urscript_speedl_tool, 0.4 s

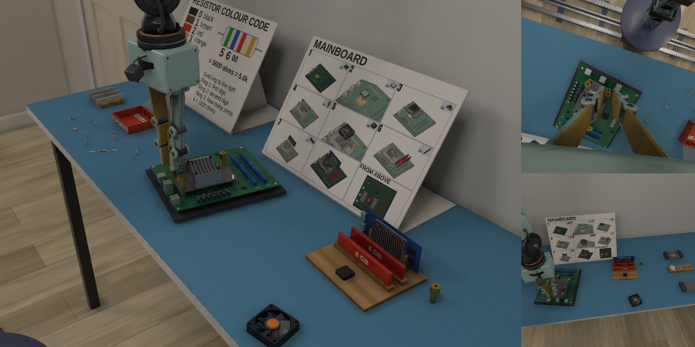R -184 542 985, -1 100 0, -70 -1 72, 22. Camera 632, 0 51 86, 100 0 0

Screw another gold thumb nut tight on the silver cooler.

speedl(in_tool([0.001, 0.002, 0.000, 0.01, 0.01, -1.31]), a=5)
rq_move(223)
